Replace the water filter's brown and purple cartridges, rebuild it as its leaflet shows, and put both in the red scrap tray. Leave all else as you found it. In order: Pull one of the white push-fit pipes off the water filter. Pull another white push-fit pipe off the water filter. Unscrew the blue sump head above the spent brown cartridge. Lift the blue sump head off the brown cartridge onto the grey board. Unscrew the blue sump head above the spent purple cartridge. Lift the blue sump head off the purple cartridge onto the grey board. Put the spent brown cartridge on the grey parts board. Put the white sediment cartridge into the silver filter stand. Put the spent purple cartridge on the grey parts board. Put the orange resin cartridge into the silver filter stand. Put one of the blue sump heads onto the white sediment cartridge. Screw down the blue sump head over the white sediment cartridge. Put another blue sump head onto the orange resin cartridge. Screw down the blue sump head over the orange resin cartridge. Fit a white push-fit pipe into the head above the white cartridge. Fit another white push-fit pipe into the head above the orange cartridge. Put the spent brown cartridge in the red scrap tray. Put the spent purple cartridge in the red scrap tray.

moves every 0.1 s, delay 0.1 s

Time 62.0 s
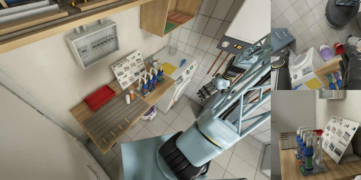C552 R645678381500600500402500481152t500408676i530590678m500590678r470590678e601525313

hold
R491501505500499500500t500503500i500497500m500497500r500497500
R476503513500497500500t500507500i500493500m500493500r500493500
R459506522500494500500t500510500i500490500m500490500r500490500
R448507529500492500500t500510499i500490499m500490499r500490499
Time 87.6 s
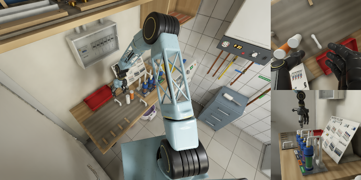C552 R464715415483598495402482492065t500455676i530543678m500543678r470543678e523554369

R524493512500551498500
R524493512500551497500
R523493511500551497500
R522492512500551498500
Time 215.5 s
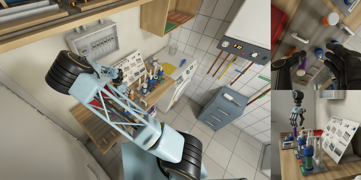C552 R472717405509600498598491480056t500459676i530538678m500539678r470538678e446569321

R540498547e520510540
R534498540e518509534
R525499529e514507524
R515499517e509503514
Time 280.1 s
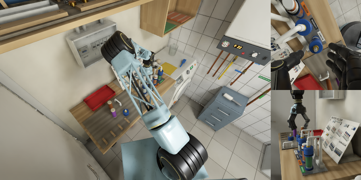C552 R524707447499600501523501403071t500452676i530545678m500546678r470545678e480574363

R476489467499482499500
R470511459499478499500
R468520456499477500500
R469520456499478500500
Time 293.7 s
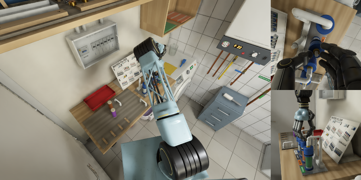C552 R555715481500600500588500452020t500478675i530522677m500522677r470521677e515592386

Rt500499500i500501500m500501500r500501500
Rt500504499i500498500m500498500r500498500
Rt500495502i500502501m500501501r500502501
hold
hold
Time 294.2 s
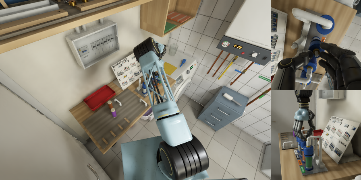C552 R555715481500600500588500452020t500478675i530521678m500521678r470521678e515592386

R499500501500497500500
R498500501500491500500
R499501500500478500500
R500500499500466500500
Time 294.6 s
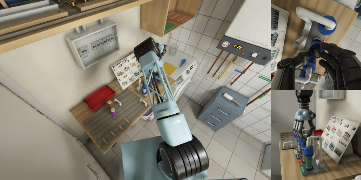C552 R555715481500600500594500465021t500477676i530521678m500521678r470521678e516591386

R500500498500458501500
R500499498500455501500
R501499498500453500500e513491500
R501500498499452500500
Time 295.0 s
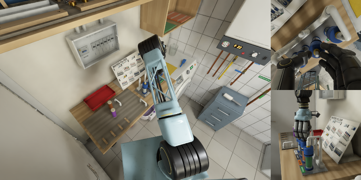C552 R555715480500600500597500526022t500476676i530521678m500521678r470521678e521587386

R501500499500451500500
R502499499500451500500
R502499498500452500500
R502500499499452500500
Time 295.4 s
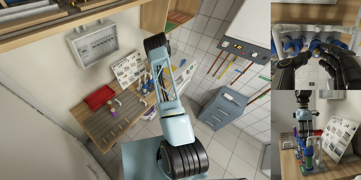C552 R556715480500600500558500581022t500476676i530521678m500521678r470521678e528583386

R501500500499451500500e517495500
R502500500500451501500
R502500500500451501500
R502500500500450500500
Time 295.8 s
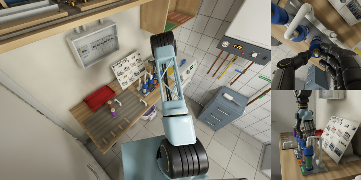C552 R556715480500600500502500600022t500476676i530521678m500521678r470521678e534582386

R501500501500449500500
R501499501500449500500e518498500
R501499501500449500500
R501500501499450500500
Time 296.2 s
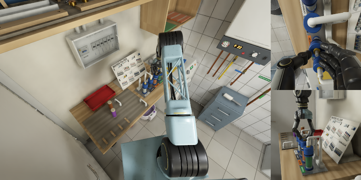C552 R557715480500600500436500577022t500476676i530521678m500521678r470521678e542580385

R501500501499450500500
R501500501500449500500
R500499501500449501500
R499499501500449501500
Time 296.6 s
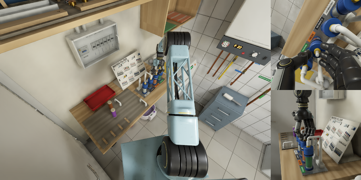C552 R557714481500600500400500506022t500476676i530521678m500521678r470521678e552580385

R499500501500450500500
R500501500500453500500e514502500
R500500500500457500500
R499500500500471500500
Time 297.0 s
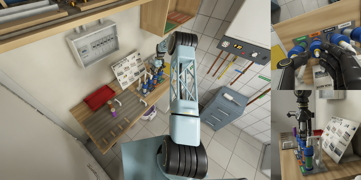C552 R557715481500600500414500449022t500476676i530521678m500521678r470521678e557581385

hold
R500500500
hold
hold
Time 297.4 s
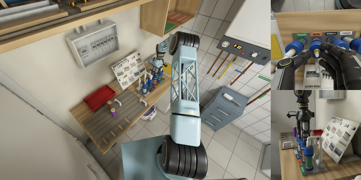C552 R557715481500600500424500435022t500476676i530521678m500521678r470521678e560581385

Rt500502500i500498500m500498500r500498500
Rt500504500i500496500m500495500r500496500
Rt500504500i500496500r500496500
Rt500504500i500496500m500501500r500496500
Rt500504500i500495500m500501500r500496500
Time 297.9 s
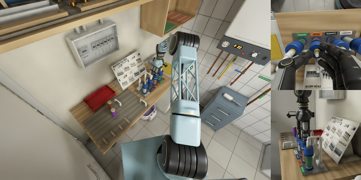C552 R557715481500600500424500435016t500480676i530518678m500519678r470518678e560581385

Rt500504500r500496500
Rt500504500i500495500r500495500
Rt500504500i500495500r500495500
Rt500504500i500495500r500495500
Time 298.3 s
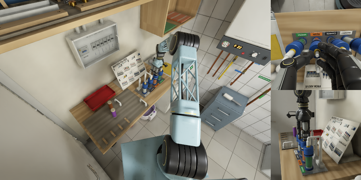C552 R557715481500600500424500435012t500485676i530512678m500520678r470512678e560581385

Rt500504500i500495500r500495500
Rt500504500r500496500
Rt500502499i500499499m500498499r500499499
Rt500510495i500496498m500493498r500496498
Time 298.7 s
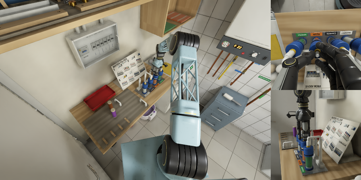C552 R557715481500600500424500435009t500488676i530507678m500520678r470507678e560581385

Rt500518491i500492496m500488496r500492496
Rt500521488i500490495m500486495r500490495
R500499501t500520489
R500499501m500484495
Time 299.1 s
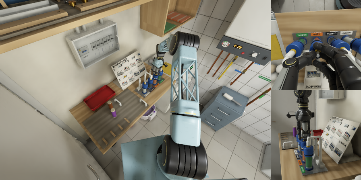C552 R557715481500600500424500435006t500491674i530499673m500520678r470499673e560581385

Ri500498500r500498500
R500499500500505500500m500483494
R500499500500519500500t500518491
R500499499500534500500m500482494
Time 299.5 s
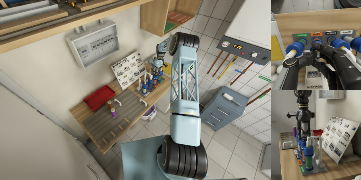C552 R558715481500600499418499443006t500492674i530496673m500521678r470497673e559582385

R499499498501545500500
R499499498501550499500
R499499498500551499500
R498499499500551500500
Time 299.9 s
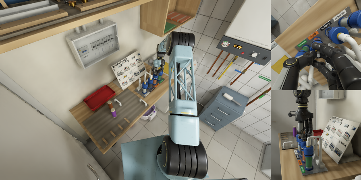C552 R558715481500600500400500497006t500492674i530496673m500521678r470496673e554581385

R498499499500551500500i500499500m500481494r500499500
R498499499500552499500
R498499500500552499500
R497499501501552499500e474501501
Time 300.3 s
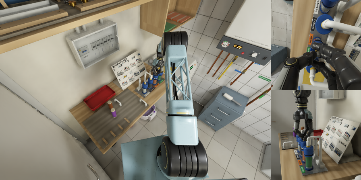C552 R557715479499600500428500570006t500492674i530495673m500521678r470496673e545580385

R498499501501551499500
R498499502500551499500
R498499502500551500500
R498499502500551500500m500480493
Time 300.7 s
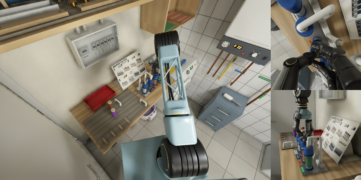C552 R556715479500600500483500598006t500492674i530495673m500521678r470495673e538581386

R499500503500550499500
R499500503500549499500
R499499503500549499500
R500499503501549500500e480509501
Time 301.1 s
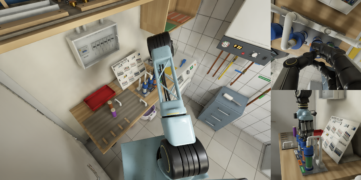C552 R555715479500600500557500582005t500492674i530495673m500521679r470495673e528584386

R501499503501549500500
R501499503500549499500
R501500503500549500500
R502500503500548500500
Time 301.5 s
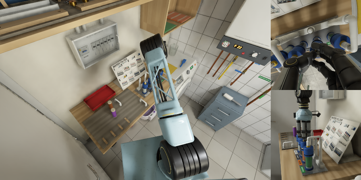C552 R554715480500600500593500536006t500492674i530495673m500521679r470495673e522586386

R502499502500547500500
R502499502500547500500
R503499502500547500500
R503499501500547500500e486513501
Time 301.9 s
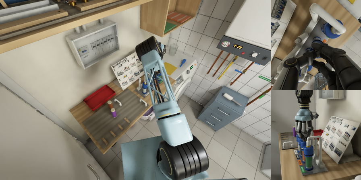C552 R554715481499600500596501471006t500492674i530495673m500521679r470495673e517590386

R503500501500546499500
R502499500500543499500
R502499500500536500500
R502499499500522500500
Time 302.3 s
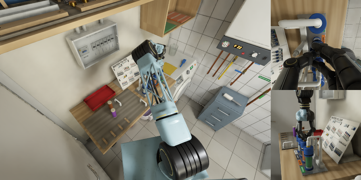C552 R555716482500600500557500418006t500492674i530495673m500521679r470495673e512596386

R501499499
Rt500518491i500499500m500479492r500499500
hold
Rt500516492m500481493
R500499498500497500500t500507497m500491497
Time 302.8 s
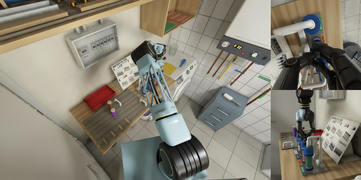C552 R555716482500600500550500414005t500492674i530495673m500521679r470495673e511597386

R500499498500493501500t500499500i500501500m500499500r500501500
R500499498500481501500m500501500
R500499497500468500500i500502500r500502500
R500499497500458500500t500500499i500502500m500501500r500502500
